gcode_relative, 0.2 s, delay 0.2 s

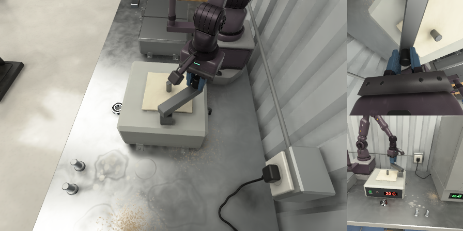R 305 -120 222, 0 0 -100, -43 -90 0, 24. Camera 667 -177 620, -52 0 -85, -6 100 3

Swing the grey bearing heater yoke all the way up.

G91 G1 X25.4 Y8.5 Z1.1 A0.0 B0.0 C-7.4 S20.4
